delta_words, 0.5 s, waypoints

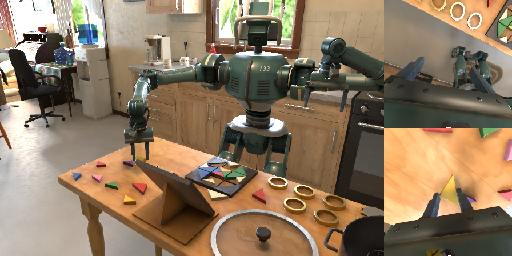R -212 531 1048, 0 100 0, -98 0 -17, 41. L 477 308 1007, 0 100 0, -89 0 46, 110. Base. Camera 590, 0 36 93, 100 1 0

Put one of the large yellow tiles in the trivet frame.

R right 115 away 5 cw 34 close 2 L right 0 B500500500
